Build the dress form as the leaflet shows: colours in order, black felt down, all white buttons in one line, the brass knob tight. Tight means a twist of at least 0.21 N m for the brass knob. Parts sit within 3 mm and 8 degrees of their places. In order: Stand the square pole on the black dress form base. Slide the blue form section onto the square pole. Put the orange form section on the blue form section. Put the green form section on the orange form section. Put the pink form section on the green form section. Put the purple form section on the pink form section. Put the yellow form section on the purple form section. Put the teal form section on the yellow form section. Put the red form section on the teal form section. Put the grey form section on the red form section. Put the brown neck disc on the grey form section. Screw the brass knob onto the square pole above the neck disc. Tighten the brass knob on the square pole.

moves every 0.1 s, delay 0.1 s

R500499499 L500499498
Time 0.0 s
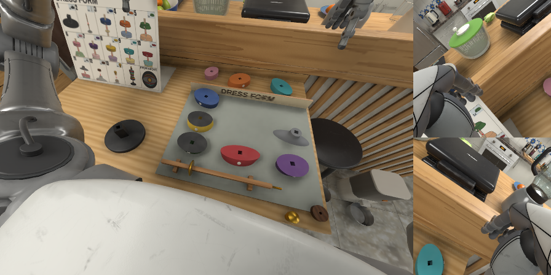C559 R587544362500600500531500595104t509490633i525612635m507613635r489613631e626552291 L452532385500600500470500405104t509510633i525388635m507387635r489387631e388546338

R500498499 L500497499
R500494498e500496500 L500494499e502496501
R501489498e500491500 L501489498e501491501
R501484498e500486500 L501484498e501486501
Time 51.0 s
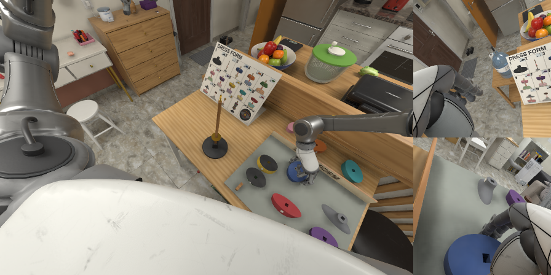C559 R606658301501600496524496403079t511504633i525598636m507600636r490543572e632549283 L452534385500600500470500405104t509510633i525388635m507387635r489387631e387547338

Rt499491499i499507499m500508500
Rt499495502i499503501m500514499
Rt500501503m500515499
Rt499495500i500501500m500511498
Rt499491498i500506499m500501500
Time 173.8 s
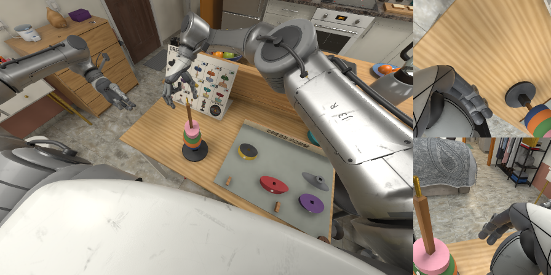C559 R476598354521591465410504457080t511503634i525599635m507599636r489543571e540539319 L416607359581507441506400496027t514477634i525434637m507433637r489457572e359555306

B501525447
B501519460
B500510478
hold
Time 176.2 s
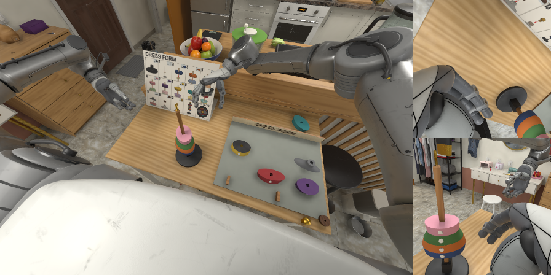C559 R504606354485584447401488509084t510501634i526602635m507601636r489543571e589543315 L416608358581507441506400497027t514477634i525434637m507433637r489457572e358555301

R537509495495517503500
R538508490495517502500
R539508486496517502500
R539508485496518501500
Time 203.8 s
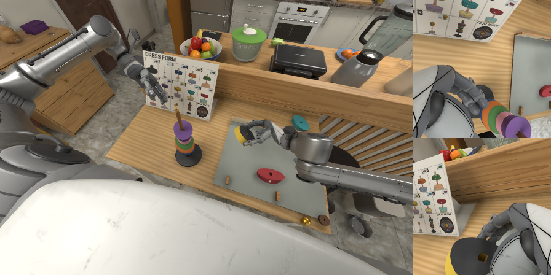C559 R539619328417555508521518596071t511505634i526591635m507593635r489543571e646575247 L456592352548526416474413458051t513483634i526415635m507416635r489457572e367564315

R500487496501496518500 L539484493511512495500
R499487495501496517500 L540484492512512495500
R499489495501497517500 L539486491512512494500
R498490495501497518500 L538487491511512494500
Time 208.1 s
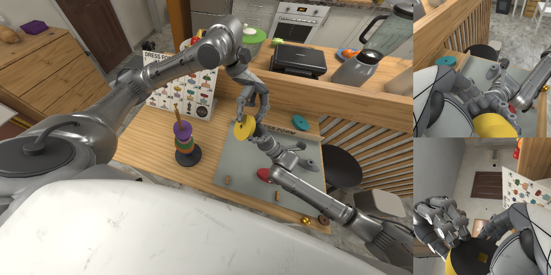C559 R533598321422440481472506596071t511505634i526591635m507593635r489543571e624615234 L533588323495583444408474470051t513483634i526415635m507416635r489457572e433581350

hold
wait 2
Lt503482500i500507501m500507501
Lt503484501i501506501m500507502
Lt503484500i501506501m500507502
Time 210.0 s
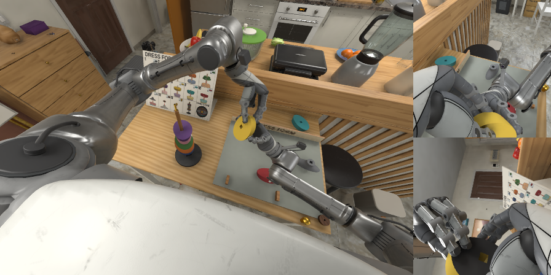C559 R533597321422440481472506596082t510500635i525594636m507602635r489543571e624615234 L533588323495583444408475470019t516465635i525429637m507430637r489457572e433581350

Rt498488497i499501501m500510500
Rt497480494m500505500
Rt499490497i501503501
Rt500499499i501505500
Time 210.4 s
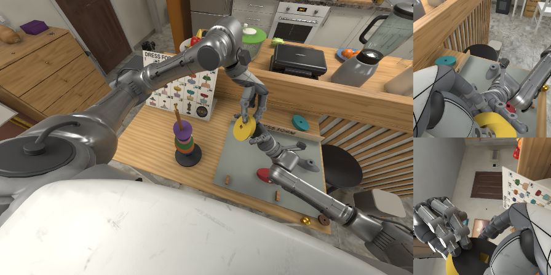C559 R533597321422440481472506596101t508487632i524593637m507613635r489543571e624615234 L533588323495583444408475470019t516465635i525429637m507430637r489457572e433581350

Rt501504501i500506500
Rt500503501i500506499
Rt500501501i500505500
Ri500504500
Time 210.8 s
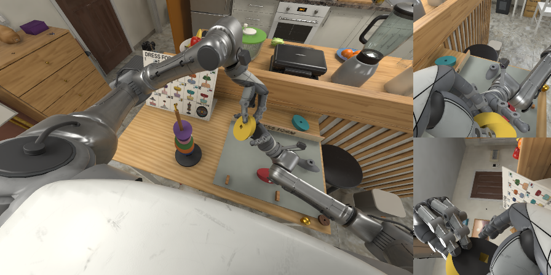C559 R533597321422440481472506596102t509489632i524601637m507613635r489543571e624615234 L533588323495583444408475470019t516465635i525429637m507430637r489457572e433581350

Ri500503500
R500500499i500505499
R505502501i500506499
R512504503
R520507504i500504499
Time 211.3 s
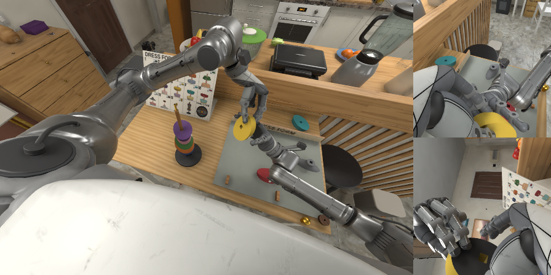C559 R534598321422440482472506596104t509489633i524609636m507613635r489543571e625614234 L533588323495583444408475470019t516465635i525429637m507430637r489457572e433581350

R526509505
R525508505
R519505504
R513504502
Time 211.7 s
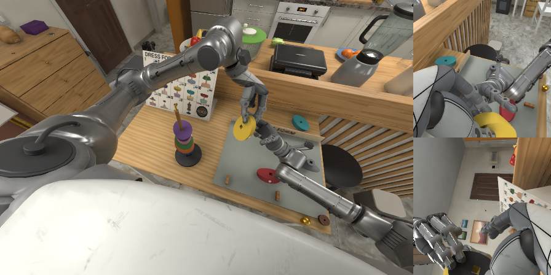C559 R545602324422440482473506596104t509489633i524612635m507613635r489543571e629610234 L533588323495583444408475470019t516465635i525429637m507430637r489457572e432581350

R508503501
R505501500
R502500500
hold
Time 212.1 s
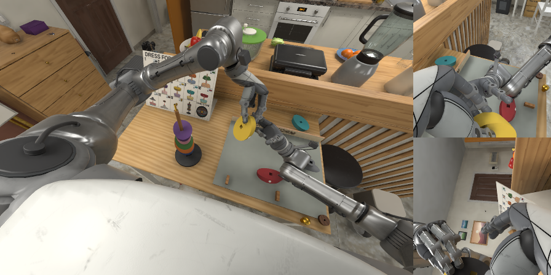C559 R549603324422440481472506596104t509489633i524612635m507613635r489543571e629609234 L533588323495583444408475470019t516465635i525429637m507430637r489457572e433581350

hold
hold
L493492502497497501500
L486485504495493502500
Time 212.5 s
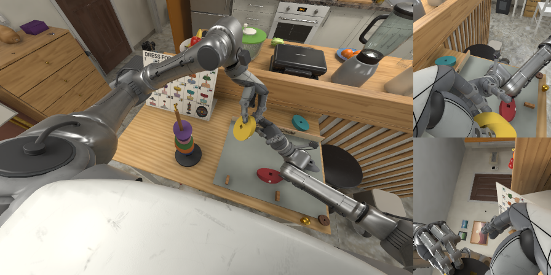C559 R549603325422440481472506596104t509489633i524612635m507613635r489543571e629609235 L532587324496582443409473469019t516465635i525429637m507430637r489457572e431580350

L478478507492490504500
L472474508490488505500
L470472510488487506500
L471472510488486506500
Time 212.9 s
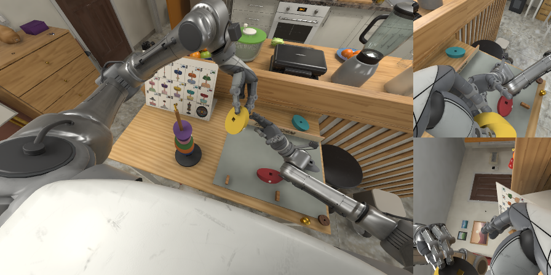C559 R549603325422440481472506596104t509489633i524612635m507613635r489543571e629609235 L522577327501573432417463458019t516465635i525429637m507430637r489457572e421573350

L472472510488486506500
L472471509488487506500e477482497
L471471508488487506500e476483495
L471472508489487506500
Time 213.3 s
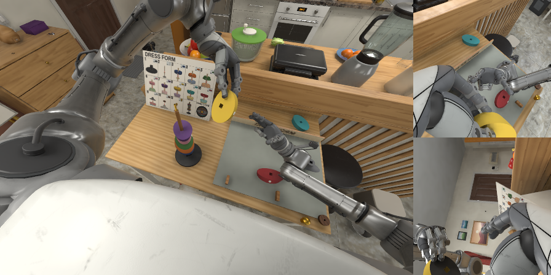C559 R549604325422440482472506596104t509489633i524612635m507613635r489543571e629609234 L511564330511561422431448450019t516465635i525429637m507430637r489457572e410566348

L472472508489487506500
L473472507488487506500
L473473507488486506500
L472475507488486506500
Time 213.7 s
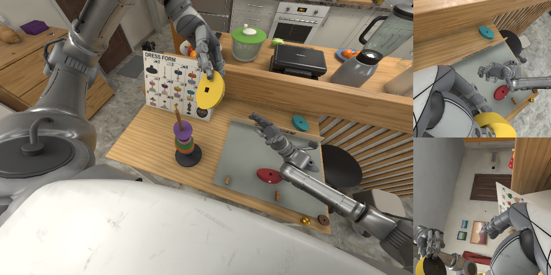C559 R549604325422440482472506596104t509489633i524612635m507613635r489543571e629609235 L499553334524549416447434447019t516465635i525429637m507430637r489457572e398557344

L471482507488487506500
L471491508488487506500
L471501508488487506500
L472509508489487506500
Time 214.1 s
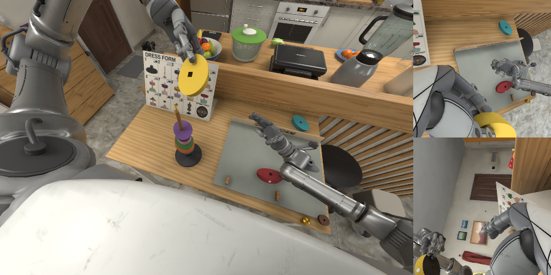C559 R549604325422440482472506596104t509489633i524612635m507613635r489543571e630609235 L488548337538536415464421451019t516465635i525429637m507430637r489457572e386551337

L472514508489487506500
L472515507489487506500
L471514507488487506500e478500478
L471513507488487506500e480496478
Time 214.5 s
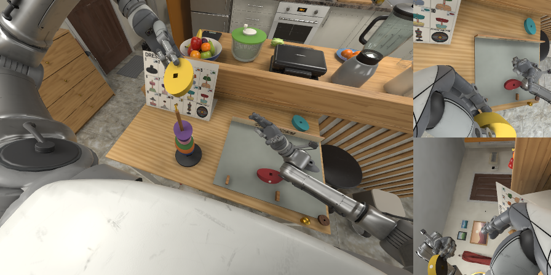C559 R549604325422440481472506596104t509489633i524612635m507613635r489543571e630609235 L476554341552525418480411460019t516465635i525429637m507430637r489457572e374550326

L472514506489487506500e481493477
Re498501502 L472514506489487506500e482490477
L471515506489487506500
L471515506489487506500
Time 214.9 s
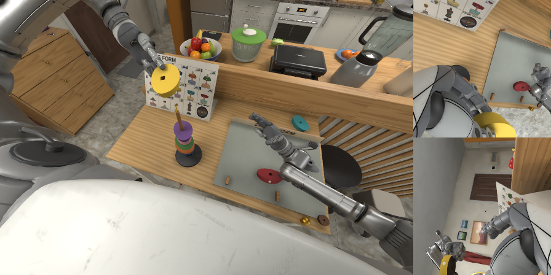C559 R549604325422440482472506596104t509489633i524612635m507613635r489543571e630609235 L464560345566517427495404474019t516465635i525429637m507430637r489457572e365545315

L474514505489487506500
L480514501490488506500
L502511486492492505500
L525509473496495503500
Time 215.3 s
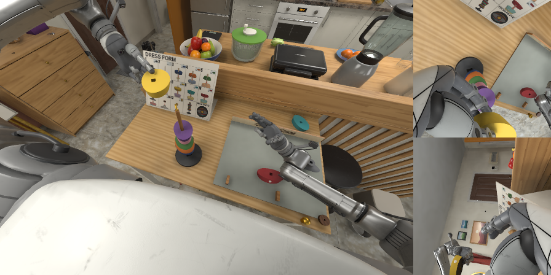C559 R549604325422440482472506596104t509489633i524612635m507613635r489543571e630609235 L458566345577512437506401488019t516465635i525429637m507430637r489457572e361539307

L532505470
L528502475
L521500482500500500500
L515499488
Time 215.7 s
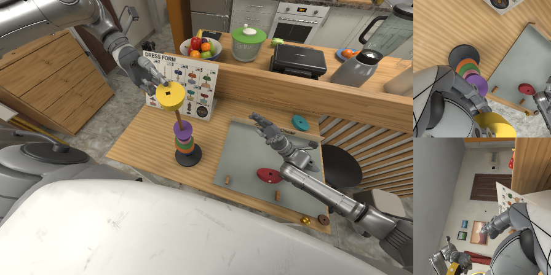C559 R549604325422440481472506596104t509489633i524612635m507613635r489543571e629609235 L469568335578512439507401490019t516465635i525429637m507430637r489457572e361540308

L509499492
L506499495
L503500496
hold
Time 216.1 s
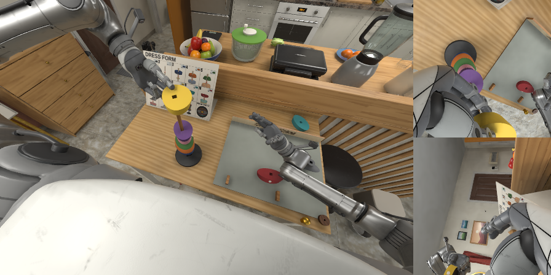C559 R549604325422440481472506596104t509489633i524612635m507613635r489543571e630609235 L472568333578512438507401490019t516465635i525429637m507430637r489457572e362541309

hold
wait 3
L501499499
hold
L501499498
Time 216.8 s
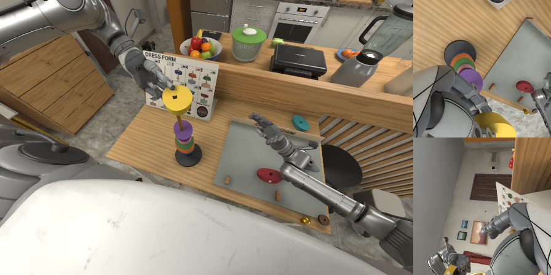C559 R549604325422440482472506596104t509489633i524612635m507613635r489543571e630609235 L472568333578512438507401490019t516465635i525429637m507430637r489457572e362541309

hold
hold
L497498501499500500500
L494498504
L496499503499500500500
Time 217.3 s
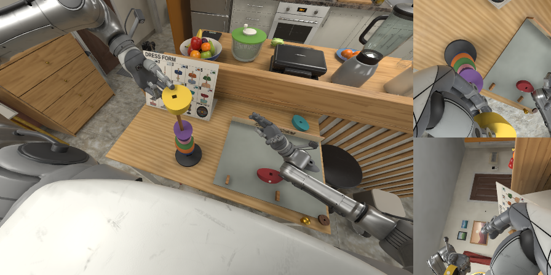C559 R549604325422440482472506596104t509489633i524612635m507613635r489543571e629609235 L471568334578511438507401491019t516465635i525429637m507430637r489457572e362541309

L499501499
L500503498
L501505498
L501506498
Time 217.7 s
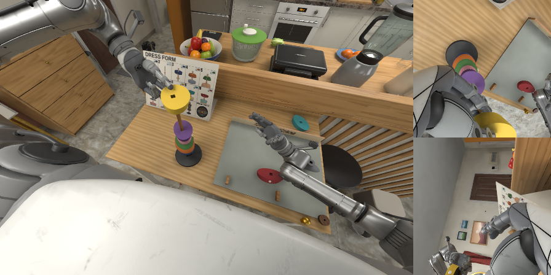C559 R549604325422440481472506596104t509489633i524612635m507613635r489543571e630609235 L471570334578511438507401491019t516465635i525429637m507430637r489457572e362542309

L500507498
L500508499
L500509499
L500508499
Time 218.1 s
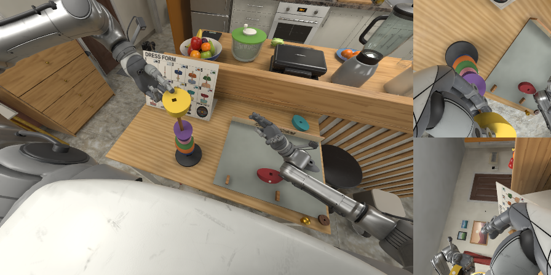C559 R549604325422440482472506596104t509489633i524612635m507613635r489543571e630609235 L471573334578511438507401492019t516465635i525429637m507430637r489457572e362544309

L500507498
L500504498
L500502498
hold
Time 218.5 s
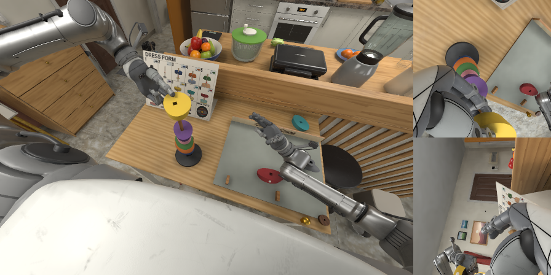C559 R549604325422440482472506596104t509489633i524612635m507613635r489543571e630609235 L471576334578511438507401491019t516465635i525429637m507430637r489457572e361545309

hold
hold
L500500499500500499500
L500501498
L500501498500499499500
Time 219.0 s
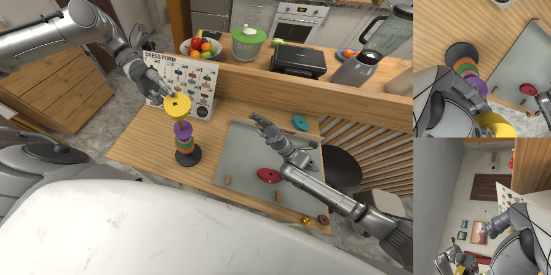C559 R549604325422440482472506596104t509489633i524612635m507613635r489543571e630609235 L471576334578510438506401492019t516465635i525429637m507430637r489457572e361545309

L500501497500498500500
L501501498500501500500
L502501499501504500500
L501501499500501500500
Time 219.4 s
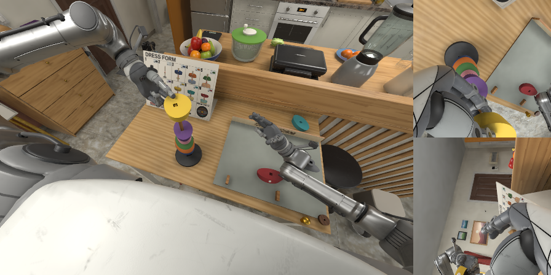C559 R549604325422440481472506596104t509489633i524612635m507613635r489543571e630609235 L471577334577510437506401491019t516465635i525429637m507430637r489457572e362546309

L499501498500496500500
L500501497500498500500
L501500498500503500500
L501501500500502500500
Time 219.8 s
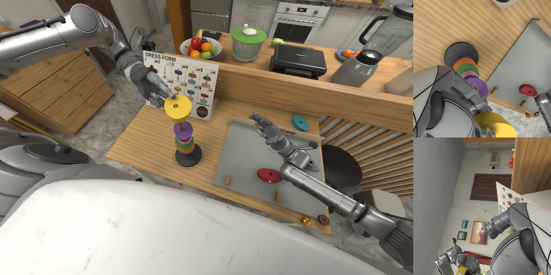C559 R549603325422440481472506596104t509489633i524612635m507613635r489543571e630609235 L471578334578510438506401491019t516465635i525429637m507430637r489457572e361546309

L501502500
L500503498500499500500
L500502498
L500501498
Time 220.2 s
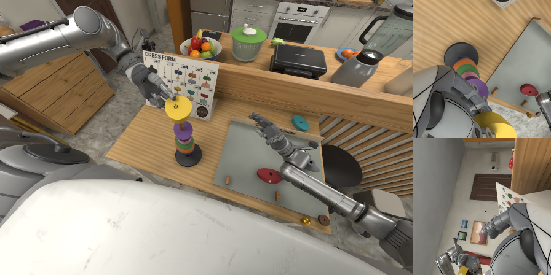C559 R549604325422440481472506596104t509489633i524612635m507613635r489543571e630609235 L471579334578510438506401491019t516465635i525429637m507430637r489457572e361546309

hold
hold
hold
L500503499
L500509498
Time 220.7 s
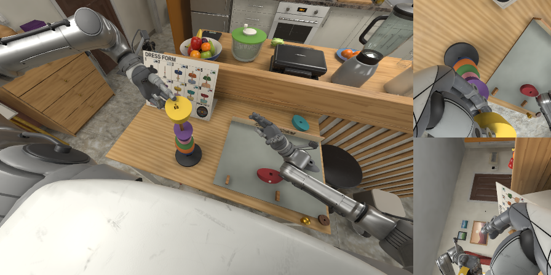C559 R549604325422440482472506596104t509489633i524612635m507613635r489543571e630609235 L471580334578510438506401491019t516465635i525429637m507430637r489457572e361547309

L500516499
L500521499
L500525499
L500526498
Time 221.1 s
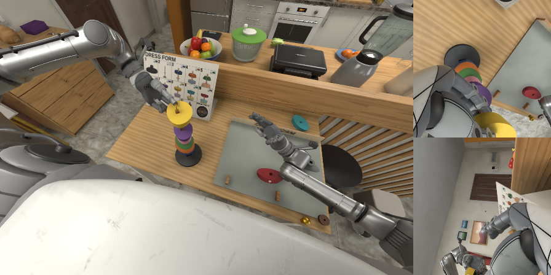C559 R549604325422440482472506596104t509489633i524612635m507613635r489543571e630609235 L471588334578510438506401492019t516465635i525429637m507430637r489457572e361552309

L499521498
L500515498
L501509498
L501505499
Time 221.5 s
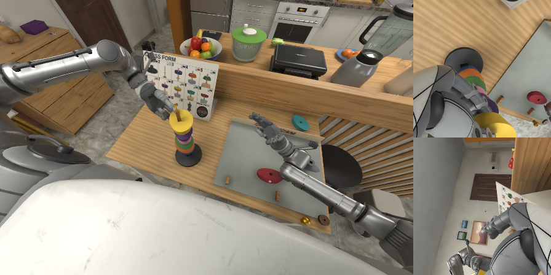C559 R549604325422440482472506596104t509489633i524612635m507613635r489543571e630609235 L471596334578510438506401492019t516465635i525429637m507431637r489457572e362556309

Lt501495499
Lt502491497m500505498
L500501498t503486495
Lt503482494
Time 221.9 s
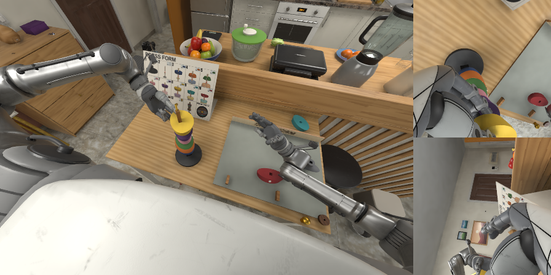C559 R549604325422440482472506596104t509489633i524612635m507613635r489543571e630609235 L471597334578510438506401491019t515469636i525432637m506434637r489457572e362556309

Lt500498498i500499500m500499500
Lt498513498
Lt498516499i500501500
Lt497521499i500501500
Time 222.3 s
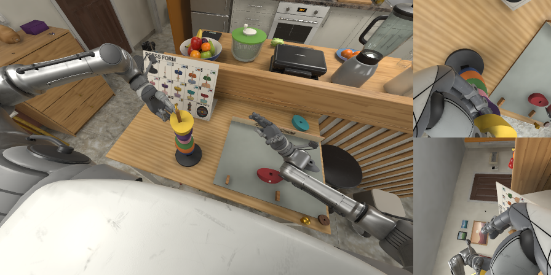C559 R549604325422440481472506596104t509489633i524612635m507613635r489543571e630609235 L471597334578510438506401491025t514474634i525432637m506434637r489457572e362556309

Lt499509500m500499500
Lt500500501
Lt501494501
Lm500499500
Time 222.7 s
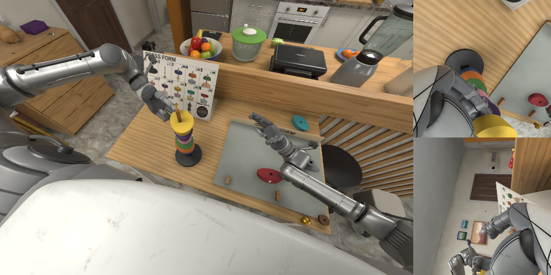C559 R549604325422440481472506596104t509489633i524612635m507613635r489543571e630609235 L471597334578510438506401491036t513486634i525432637m506435637r489457572e362556309

hold
hold
hold
L499500499
L498501501
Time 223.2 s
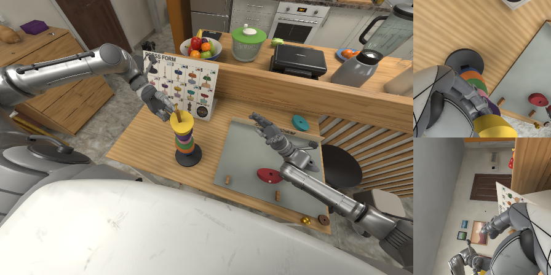C559 R549604325422440482472506596104t509489633i524612635m507613635r489543571e630609235 L470597334578510438506401491033t513483635i525432637m507435637r489457572e362556309

L496503502
L495504502m500499500
L494502503
L494501504
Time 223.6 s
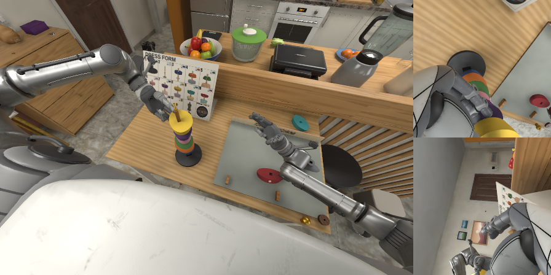C559 R549604325422440482472506596104t509489633i524612635m507613635r489543571e630609235 L468599336578510438506401491033t513483635i525432637m506434637r489457572e361556308

L495499504
L496499503
L495499503
L495499503t500498500
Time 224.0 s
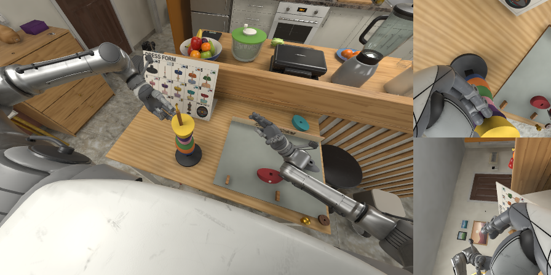C559 R549604325422440482472506596104t509489633i524612635m507613635r489543571e630609235 L466599338578510438506401492033t513482635i525432637m507434637r489457572e361556308

L495499503t501496500
L493500504t501495500
L490499506
L490499507
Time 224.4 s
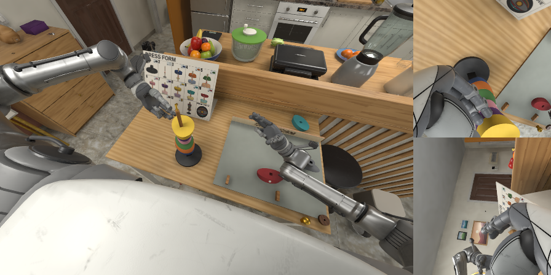C559 R549604325422440482472506596104t509489633i524612635m507613635r489543571e630609235 L463599340578510438506401491028t514478635i525432637m507434637r489457572e361555307

L494499504t500498500
hold
hold
hold
Rt501506501i501497500m500496500 L493491504
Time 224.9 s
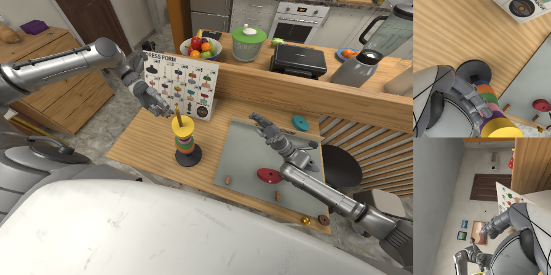C559 R549604325422440482472506596104t509489633i524612635m507613635r489543571e630609235 L461599342578510438506401492027t514476635i525432637m507434637r489457572e360555307

R502499499t501507501i501496500m500494500 L486482510
R507501502498502497500i501495500 L481476514
R514504505496504492500t500505501i500498501 L481476513
R521506507494506489500t500513501i500494501m500494500r500500497 L488484508
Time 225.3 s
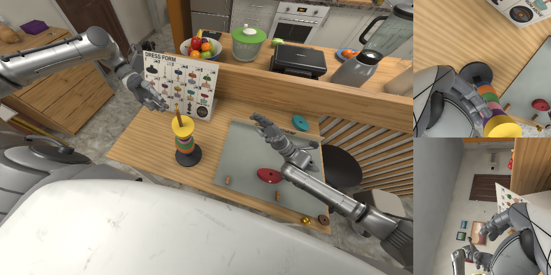C559 R551604326420442484475509596095t510496634i525607635m507607635r489543571e632606233 L455591346578510438506401491027t514476635i525432637m507434637r489457572e360549306

R524506509493508487500t500499500i500499500m500499500r500501500 L496494502
R525507510492508486500r500500501
R524507511492508485500
R525506511492509485500
